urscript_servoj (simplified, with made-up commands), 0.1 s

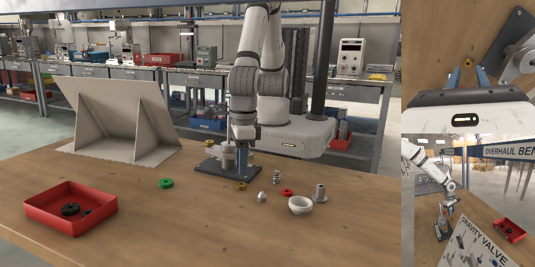R joints -11 29 110 0 41 69, 547 98 68, 0 0 -100, -84 -54 0, 37. Torso joints 505. Base. Camera 1275 421 420, -81 -50 -31, -52 85 -1
servoj([-0.1986, 0.5050, 1.9270, -0.0002, 0.7101, 1.2016])
rq_move(168)
set_torso([0.505])
set_base([0.000, 0.000, 0.0000])

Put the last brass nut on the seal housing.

servoj([-0.2028, 0.5463, 1.9391, -0.0051, 0.6556, 1.2350])
set_base([0.000, 0.000, -0.0003])
